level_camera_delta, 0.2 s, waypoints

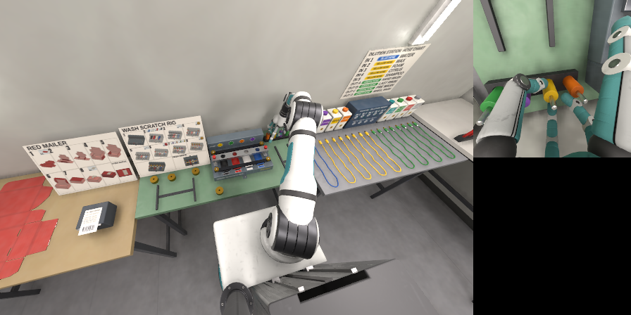R 259 776 760, -18 98 -5, -70 -10 70, 34, tips 0 -25 147, 113 -37 129, 14 20 147, -15 20 147, -109 -35 132. Base. Head -14 54. Camera 837, 0 81 58, 100 0 0

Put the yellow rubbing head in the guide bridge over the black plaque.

R501502500500501501499t500502500i501499499m499499500r500500500l496499496 B500500500
